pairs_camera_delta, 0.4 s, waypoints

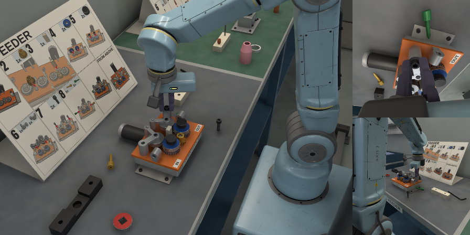R -30 -29 962, 2 75 66, 100 -4 2, 12. Camera 698, -3 -75 -66

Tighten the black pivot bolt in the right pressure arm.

position x=+2 y=-2 z=+6 rotation rx=+1.2 ry=+34.6 rz=+30.5 grip=-11
